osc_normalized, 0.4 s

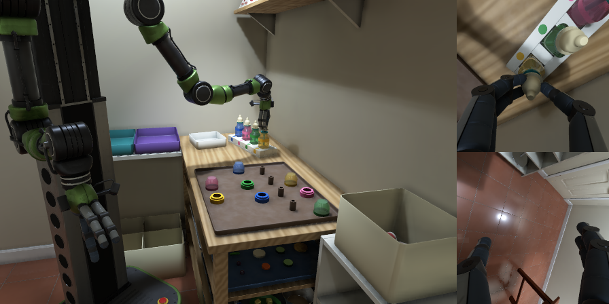R 471 -319 948, 66 -17 -73, 71 -18 68, 126, tips 0 -75 146, 12 74 147, -12 74 147. L 304 792 956, 0 0 -100, -13 99 0, 20, tips 0 19 145, 12 -18 146, -12 -19 146. Base. Camera 994 -642 1350, -51 80 -32, 84 54 0

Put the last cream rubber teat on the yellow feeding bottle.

[0.000, 0.000, 0.000, 0.000, 0.000, 0.000, -1.00, 0.000, 0.000, 0.000, 0.000, 0.000, 0.000, 0.000, 0.000, 0.000, -0.007, -0.015, -0.010, -0.013, -0.006, 0.000, 0.91, 0.000, 0.000, 0.000, 0.000, 0.000, 0.000, 0.000, 0.000, 0.000, 0.000, 0.000, 0.000]
